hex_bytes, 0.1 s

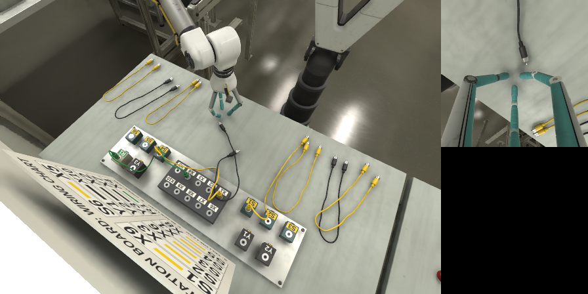R 0 672 496, 0 100 1, -95 0 31, 27, tips 0 -20 200, 17 10 199, -17 10 200. Base. Camera 688, -2 89 46, 100 2 0

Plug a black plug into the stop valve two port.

800800800800800800D83800800800800800800800800800800800800
